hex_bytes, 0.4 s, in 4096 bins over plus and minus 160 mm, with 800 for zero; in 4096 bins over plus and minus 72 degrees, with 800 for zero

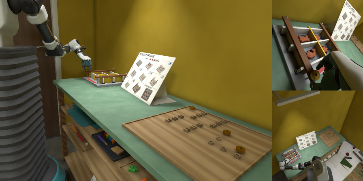R -403 250 1496, 0 100 0, 92 0 -38, 22, tips 14 21 124, 15 72 125, 7 44 67, -10 42 58, -22 40 54. Base. Camera 1126, 1 27 96, 100 -5 0

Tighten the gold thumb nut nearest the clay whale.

7FF7FD7FE80780B2B3C718008008008008008007F780082E8027FB840801809824800800800
